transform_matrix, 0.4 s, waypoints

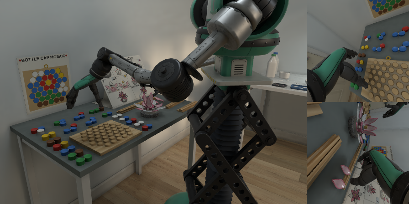R 252 -477 65, 55 -42 -73, 60 80 0, 43, tips 15 6 125, 15 85 125, 6 43 75, -9 40 65, -21 39 60. L 549 14 166, 0 0 -100, -100 0 0, 96, tips 15 12 123, 21 -106 124, 4 -106 125, -13 -107 122, -28 -104 102. Base. Camera 279 882 476, 0 -95 -32, -100 0 1
right matrix: -0.581 0.603 0.547 0.252 0.437 0.797 -0.416 -0.477 -0.687 -0.003 -0.727 0.065; gripper: 0.043; thumb: 0.015 0.006 0.125; index: 0.015 0.085 0.125; middle: 0.006 0.043 0.075; ring: -0.009 0.040 0.065; little: -0.021 0.039 0.060
left matrix: 0.000 -1.000 -0.003 0.549 -1.000 0.000 0.000 0.014 0.000 0.003 -1.000 0.166; gripper: 0.096; thumb: 0.015 0.012 0.123; index: 0.021 -0.106 0.124; middle: 0.004 -0.106 0.125; ring: -0.013 -0.107 0.122; little: -0.028 -0.104 0.102
base: 0.000 0.000 0.000

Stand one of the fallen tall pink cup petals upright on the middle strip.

right matrix: -0.581 0.604 0.545 0.254 0.437 0.797 -0.417 -0.479 -0.686 -0.004 -0.727 0.058; gripper: 0.029; thumb: 0.015 0.017 0.125; index: 0.015 0.074 0.125; ring: -0.010 0.039 0.064
left matrix: 0.001 -1.000 -0.001 0.549 -1.000 -0.001 0.001 0.014 -0.001 0.001 -1.000 0.166
base: 0.000 0.000 -0.001
